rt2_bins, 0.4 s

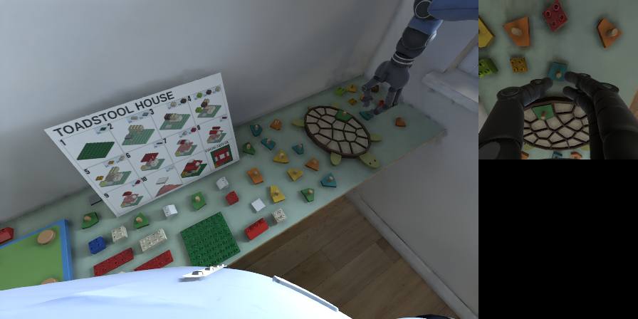R 874 -349 58, 0 0 -100, -76 -64 0, 18, tips 0 -21 177, 15 20 178, -15 20 178. Base. Camera 128 10 613, 56 13 -82, 22 -97 -1

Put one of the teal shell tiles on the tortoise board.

0 128 129 125 128 128 129 225 128 128 128 128 128 128 128 128 128 128 128 128
